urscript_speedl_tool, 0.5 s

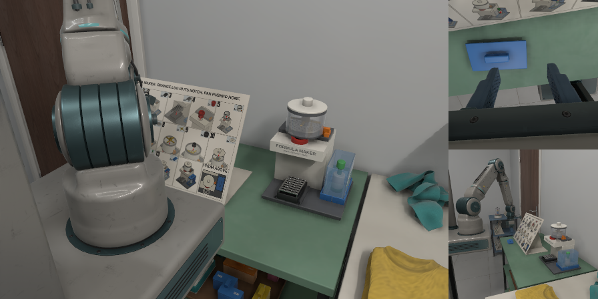R -252 475 834, 0 100 -1, 86 0 -51, 59. Base. Camera 582, 0 47 88, 100 0 0

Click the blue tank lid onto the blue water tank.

speedl(in_tool([-0.011, -0.084, 0.093, 0.00, 0.01, 0.05]), a=5)
rq_move(119)
set_base([0.000, 0.000, 0.000])
